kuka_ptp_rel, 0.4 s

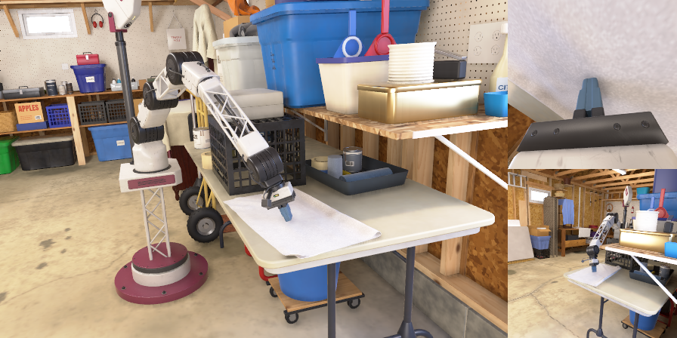R joints 73 54 6 64 22 43 -149, 421 -1116 759, 32 -17 -93, -82 44 -36, 0. Camera -3 -2274 1270, 25 93 -27, 96 -28 -6

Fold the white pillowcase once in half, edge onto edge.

PTP_REL {A1 -0.19, A2 0.06, A3 0.06, A4 -0.09, A5 -0.04, A6 -0.09, A7 0.19}
